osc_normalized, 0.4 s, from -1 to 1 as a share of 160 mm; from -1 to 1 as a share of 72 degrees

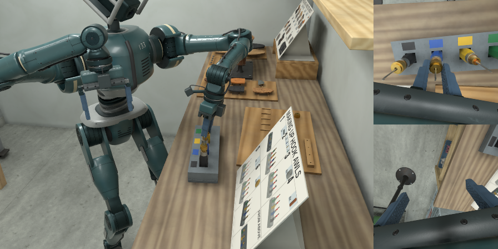R 427 -217 1115, 14 0 -99, 26 97 4, 110. L 461 108 949, -8 -15 -98, -51 86 -9, 24. Base. Camera 1298 -543 1565, -72 49 -48, 57 82 -2

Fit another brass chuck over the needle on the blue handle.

[0.000, 0.000, 0.000, 0.000, 0.000, 0.000, -1.00, 0.000, -0.018, -0.004, 0.086, -0.042, 0.001, 0.77, 0.000, 0.000, 0.000]
